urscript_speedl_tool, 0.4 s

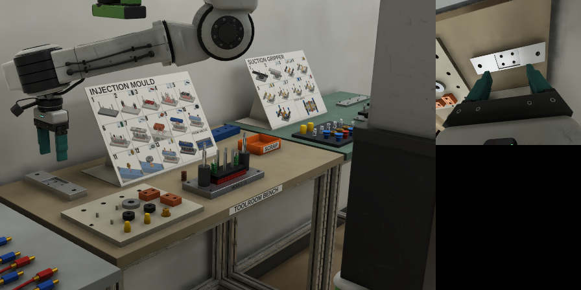R -442 466 1403, 0 100 0, -74 0 67, 74. Base. Camera 570, 1 30 96, 100 -2 0

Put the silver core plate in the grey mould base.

speedl(in_tool([0.002, -0.001, 0.029, 0.00, 0.00, 1.16]), a=5)
rq_move(54)
set_base([-0.001, 0.000, 0.000])
